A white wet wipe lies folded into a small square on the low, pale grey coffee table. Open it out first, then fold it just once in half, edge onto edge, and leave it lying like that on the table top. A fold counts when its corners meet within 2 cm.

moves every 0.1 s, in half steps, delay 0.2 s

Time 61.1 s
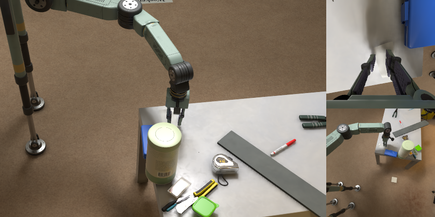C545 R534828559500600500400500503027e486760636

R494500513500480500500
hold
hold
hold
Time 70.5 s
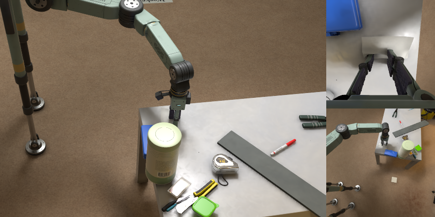C545 R535831563500600499498501600035e487763639

R500506494499500498504
R499506492499500498512
R499506492
R500506494
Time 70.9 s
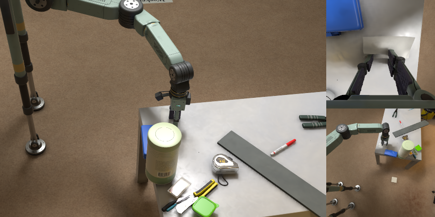C545 R535831562500600499499501600045e487762639

R501506496503500501500
R499506498504500501500
R499506498
hold
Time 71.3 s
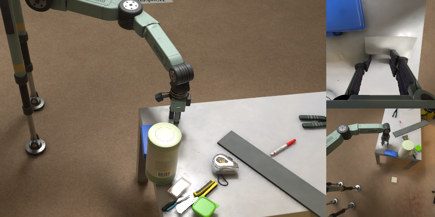C545 R535831561500600501498499600048e486762637

hold
R500498500
R503488501498500501500
R505468502
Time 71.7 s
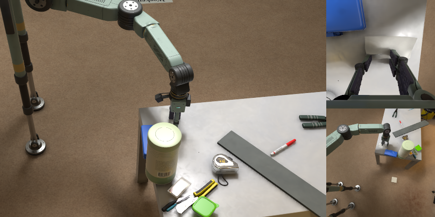C545 R535831561500600501499499600048e486762636

R507452502498500501507
R500456500
R493472498
R494486500
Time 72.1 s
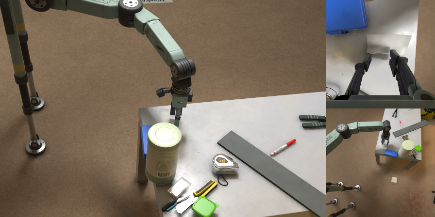C545 R536823561500600500499500600053e486758637

R496496499
hold
hold
R500500500
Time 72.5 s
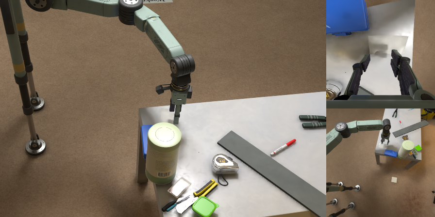C545 R535822561500600500499500600055e487758638

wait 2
R501522496500500500482
R499542492
R498544494
R499528498
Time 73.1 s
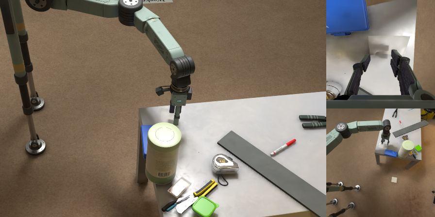C545 R535825561500600500499500600051e486758637

R500520500
R500516500
R502510499
R502506499499500498506
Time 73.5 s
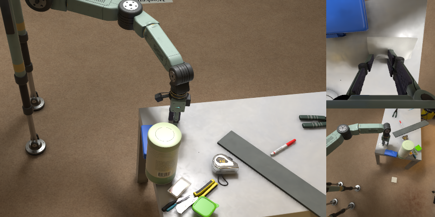C545 R534831560499600500499500600037e486762636

R501506497
R501506496500500500510
R501506496
R501506496
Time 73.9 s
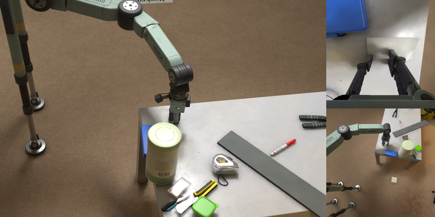C545 R535831559500600500499500600046e486762635

hold
R499506498
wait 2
R499490498
R500472500500500500527
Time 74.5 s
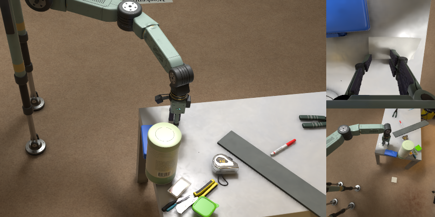C545 R535831559500600500499500600047e486762634

R503446509
R505428521500500500540
R509414533500500500540
R511410537500500500540
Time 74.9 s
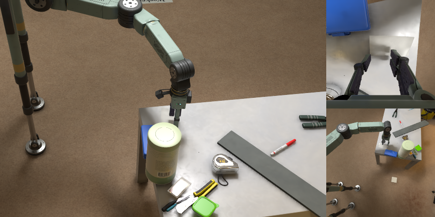C545 R535824560500600500499500600054e486759635

R509438525500500500534
hold
R501502502
hold
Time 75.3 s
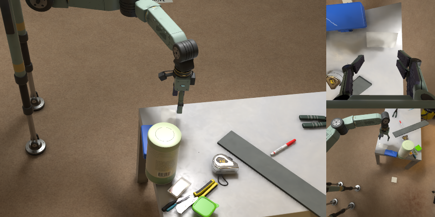C545 R537809566501600500499500600088e487751642

hold
hold
hold
hold
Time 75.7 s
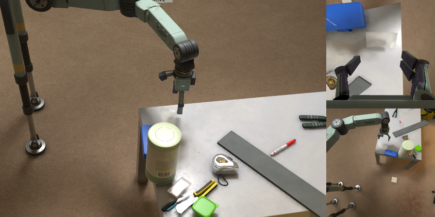C545 R537809566500600500499500600100e487751641

hold
hold
hold
hold
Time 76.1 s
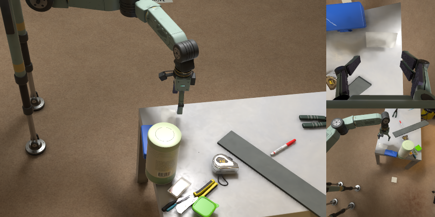C545 R537809566500600500499500600100e487751641

hold
hold
hold
hold
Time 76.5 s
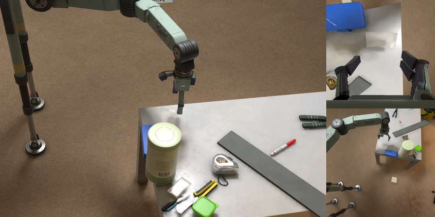C545 R537809566500600500498500600100e487751641

done
